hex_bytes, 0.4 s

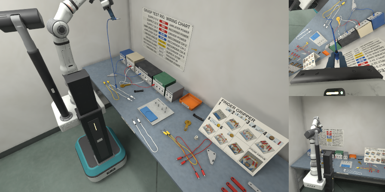R -218 358 1199, 35 94 3, -9 0 100, 13. Base. Camera 1015, 0 68 73, 100 -1 0

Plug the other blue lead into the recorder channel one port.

800800800800800800FF4800800800
